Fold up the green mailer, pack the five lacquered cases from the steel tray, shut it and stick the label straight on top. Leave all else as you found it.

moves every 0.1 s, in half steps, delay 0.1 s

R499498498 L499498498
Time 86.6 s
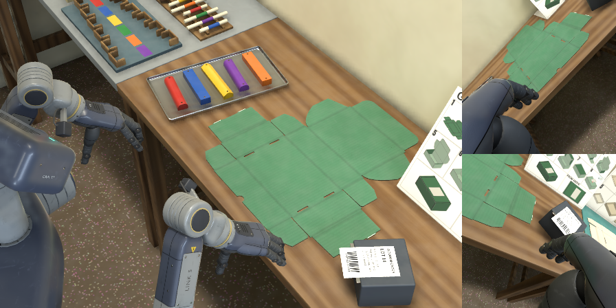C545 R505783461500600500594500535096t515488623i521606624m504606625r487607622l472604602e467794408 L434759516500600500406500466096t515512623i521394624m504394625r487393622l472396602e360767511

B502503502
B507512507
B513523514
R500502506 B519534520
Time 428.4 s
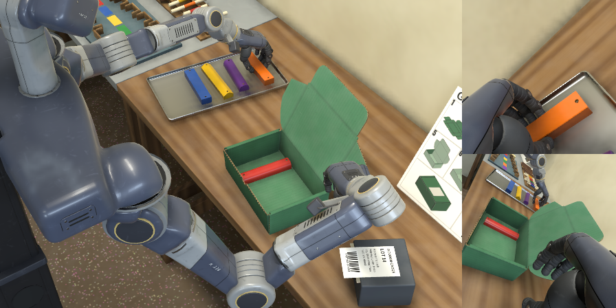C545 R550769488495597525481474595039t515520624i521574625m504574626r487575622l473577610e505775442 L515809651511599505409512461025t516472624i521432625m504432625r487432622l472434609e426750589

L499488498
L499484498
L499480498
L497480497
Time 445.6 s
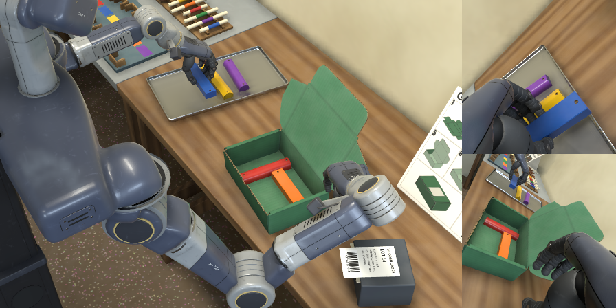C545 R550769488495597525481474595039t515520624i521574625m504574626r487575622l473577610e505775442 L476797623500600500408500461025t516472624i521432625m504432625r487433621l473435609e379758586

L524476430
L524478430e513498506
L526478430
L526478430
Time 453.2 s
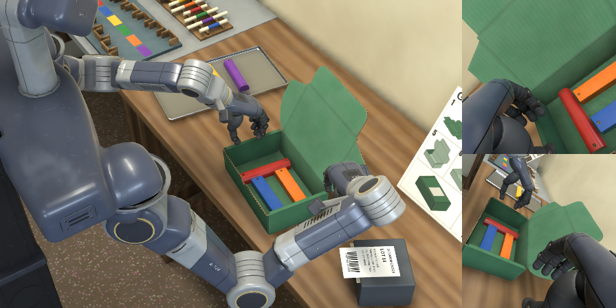C545 R550769488495597525481474595039t515520624i521574625m504574626r487575622l473577610e505775442 L507788555500600500408501461038t515480624i521427625m504427625r487426621l473425609e416761586

L468504578e440498508
L471506581500498500500e445496505
L473506582e451494505
L473506582e455494504
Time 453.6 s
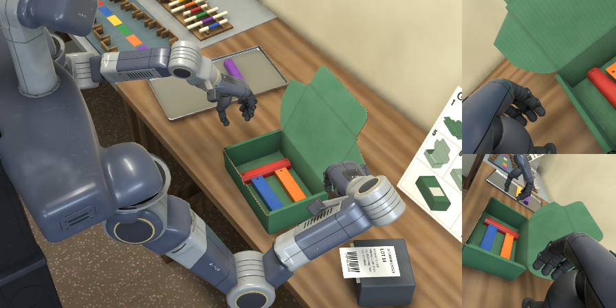C545 R550769488495597525481474595039t515520624i521574625m504574626r487575622l473577610e505775442 L500789573500600500408500461038t515480624i521427625m504427625r487426621l473425609e402760588

L475506582e462492502
L477508583e468490501
L477508581e474490503
L477508581501498498500e478492504
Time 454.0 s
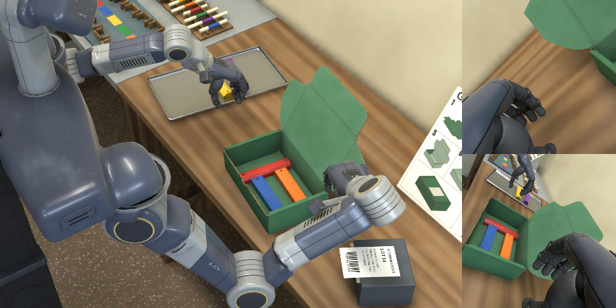C545 R550769488495597525481474595039t515520624i521574625m504574626r487575622l473577610e505775442 L495790592500600500408500461038t515480624i521427625m504427625r487426621l473425609e393759588

L477508581e482492503
L479510581502496499500e489492503
L481512582502496499500e495492505
L482514580501496498500e499492504
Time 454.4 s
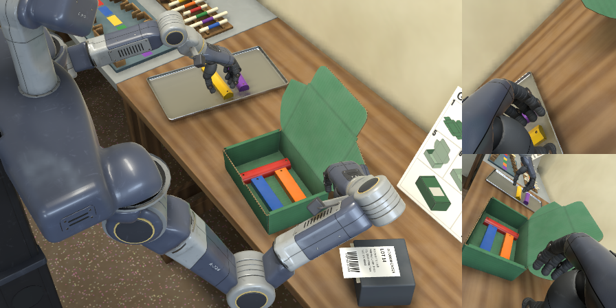C545 R550769488495597525481474595039t515520624i521574625m504574626r487575622l473577610e505775442 L490793612501600500409501459038t515480624i521427625m504426625r487426621l473425609e389757589

L484514581501496496500e503492505
L486514573503496497500
L489516561502496499500
L493512546
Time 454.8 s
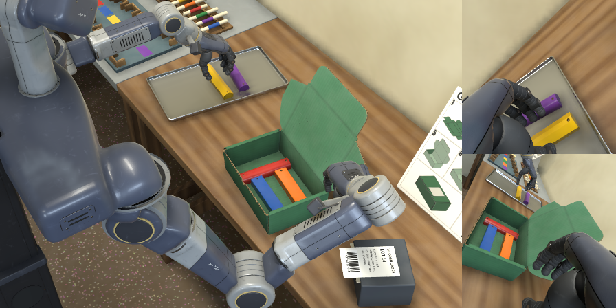C545 R550769488495597525481474595039t515520624i521574625m504574626r487575622l473577610e505775442 L487796630503600501410503457038t515480624i521427625m504426625r487426621l473425609e389755590

L495506534
L495502517
hold
hold
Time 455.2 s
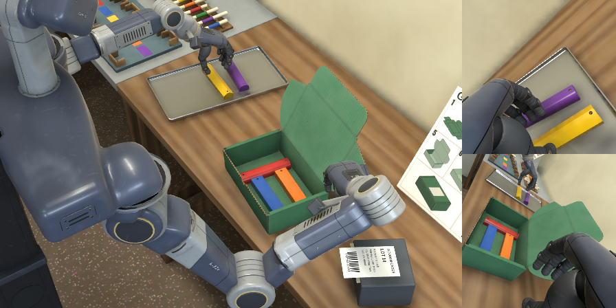C545 R550769488495597525481474595039t515520624i521574625m504574626r487575622l473577610e505775442 L486799638503600501410503456038t515480624i521427625m504426625r487426621l473425609e391754591

hold
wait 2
L501498496
hold
hold
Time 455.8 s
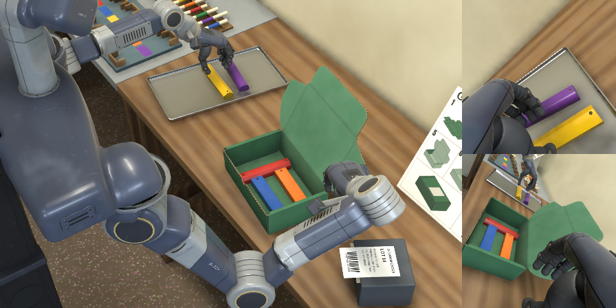C545 R550769488495597525481474595039t515520624i521574625m504574626r487575622l473577610e505775442 L486799638503600502410503456038t515480624i521427625m504426625r487426621l473425609e391755591

hold
L498504499
L498510499
L498516499
L498522501
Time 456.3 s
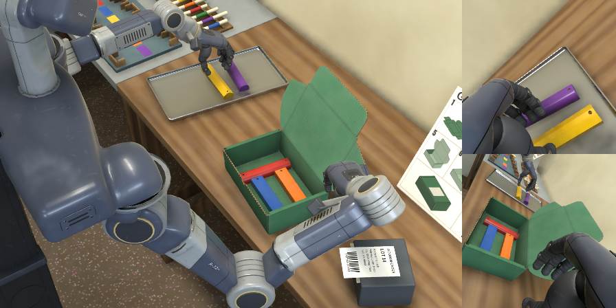C545 R550769488495597525481474595039t515520624i521574625m504574626r487575622l473577610e505775442 L486800638503600502410503456038t515480624i521427625m504426625r487426621l473425609e391755591

L498528501
L499530502
L500528500e505504497
L499524498
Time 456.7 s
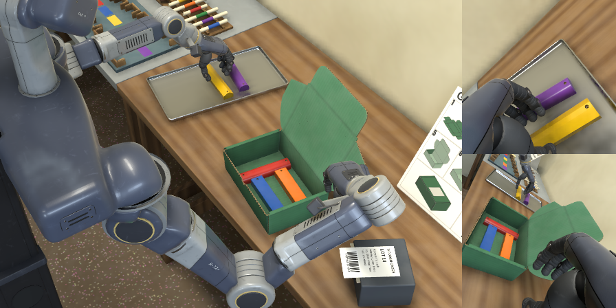C545 R550769488495597525481474595039t515520624i521574625m504574626r487575622l473577610e505775442 L486806639503600502410503456038t515480624i521427625m504426625r487426621l473425609e392757589

L498516499
L499512498
L499506498
L499506498500498500500t500496500i500503500m500503500r500503500l500503500
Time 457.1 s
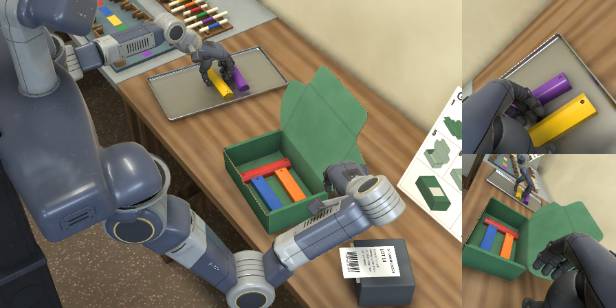C545 R550769488495597525481474595039t515520624i521574625m504574626r487575622l473577610e505775442 L486810639503600502410504456039t515480624i521427625m504426625r487426621l473425609e393758589

L500506500t500494499m500502499
Lt501486498i500507499m500504499
L502506501t501484497i500507498m500503499r500504500l500504500
Lt501481496i500509498m500505499
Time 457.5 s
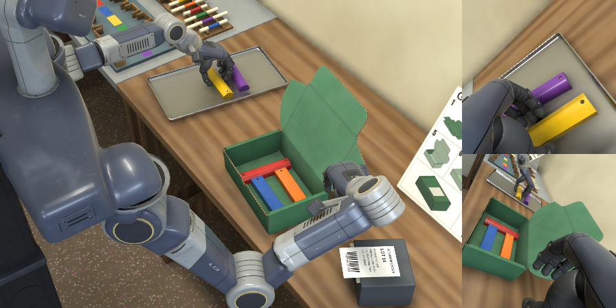C545 R550769488495597525481474595039t515520624i521574625m504574626r487575622l473577610e505775442 L486810639503600501411503455032t515477624i521430625m504429625r487429621l473427609e393758589

L501504498t502482495i499510498m500505499r500504500l500504500
Lt502481495i499511498m500505499r501503499l500503500
Li499512497m500506499r501503499l500503500
Ll500503500
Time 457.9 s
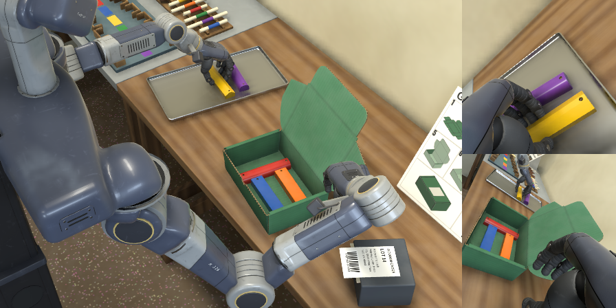C545 R550769488495597525481474595039t515520624i521574625m504574626r487575622l473577610e505775442 L486810639503600502411503455025t515472623i521432625m504431625r487431622l473432609e393758589

Lt501480494i500512497
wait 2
L499500498
L499496498
L499492498
L499484498
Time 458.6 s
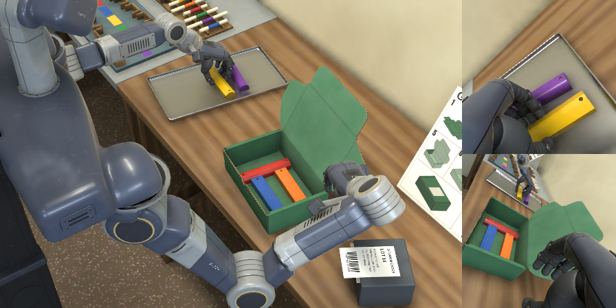C545 R550769488495597525481474595039t515520624i521574625m504574626r487575622l473577610e505775442 L487810639503600501411503455025t515472624i521432625m504432625r488432621l473434609e393758589

L499480498
L499478498
L499478498
L498478499
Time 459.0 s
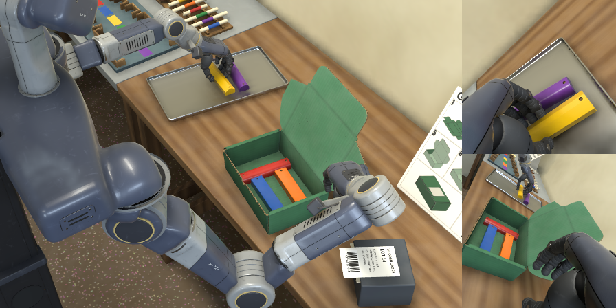C545 R550769488495597525481474595039t515520624i521574625m504574626r487575622l473577610e505775442 L486806639503600502411503455025t515472624i521432625m504432625r488432621l473434609e393757589

L499480498
L499482498
L499488498
hold
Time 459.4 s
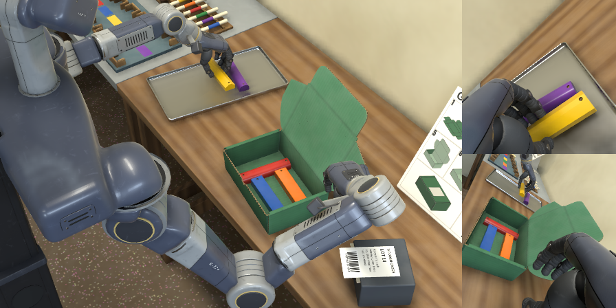C545 R550769488495597525481474595039t515520624i521574625m504574626r487575622l473577610e505775442 L486803639503600502411503455025t515472624i521432625m504432625r488432621l473434609e392756590

hold
hold
L501492488
L503486474
L506480458e490498499
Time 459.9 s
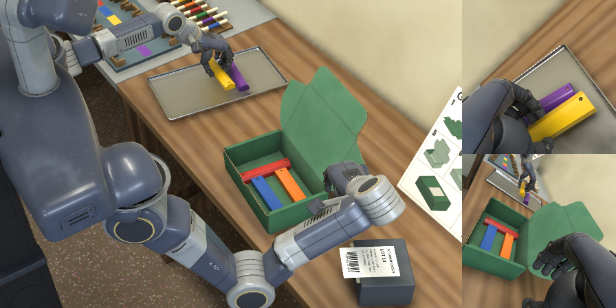C545 R550769488495597525481474595039t515520624i521574625m504574626r487575622l473577610e505775442 L487801637503600502411504455025t515472624i521432625m504432625r488432621l473434609e392756590

L507478446500502500500e490498499
L509474438e492502498
L511474432e495506496
L514474429m500507498r499501500e499506496
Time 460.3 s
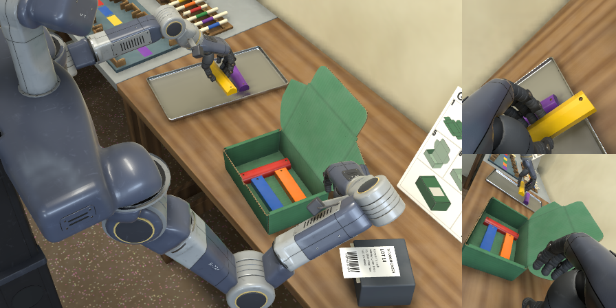C545 R550769488495597525481474595039t515520624i521574625m504574626r487575622l473577610e505775442 L488796625503600502410504456025t515472624i521432625m504432625r488432621l473434609e389756589

L514476427e503506497
L512476427e505506497
L509478426500502500500e507506498
L509480424e509506498
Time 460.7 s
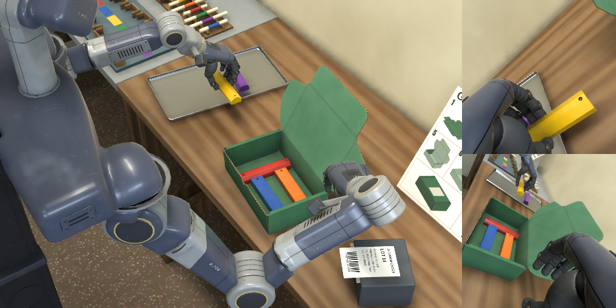C545 R550769488495597525481474595039t515520624i521574625m504574626r487575622l473577610e505775442 L491792612503600502410504456025t515472624i521432625m504432625r487431622l473434609e389758588

L513482425e517506499
L518486428e525506501
L521490431e531504502
L526494430e537506502
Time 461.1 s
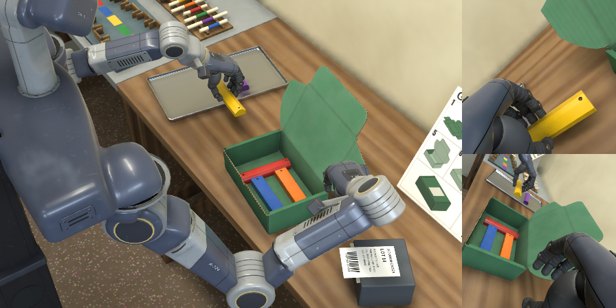C545 R550769488495597525481474595039t515520624i521574625m504574626r487575622l473577610e505775442 L494788594504600502410504457025t515472624i521432625m504432625r487431622l473434609e392759588

L528496431e542506499
L528498431500502500500e544506498
L530498430e548504499
L532498430e555502497
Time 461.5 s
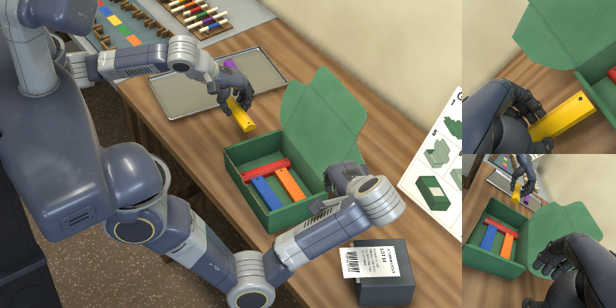C545 R550769488495597525481474595039t515520624i521574625m504574626r487575622l473577610e505775442 L500788579504600502410504457025t515472624i521432625m504432625r487431622l473434609e400761588

L534498431e557500495
L537498434e560500492
L539500436501502498500e563498491
L539502436e561498488
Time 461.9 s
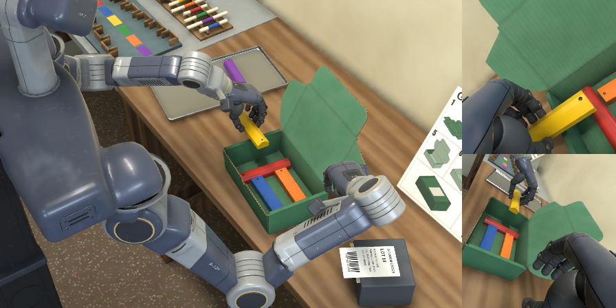C545 R550769488495597525481474595039t515520624i521574625m504574626r487575622l473577610e505775442 L508787564504600502410504457025t515472624i521432625m504432625r487431622l473434609e413761586

L538504438501502498500e561498484
L538506438501504498500e559496481
L540508439501504498500e556496478
L537508444e552496477
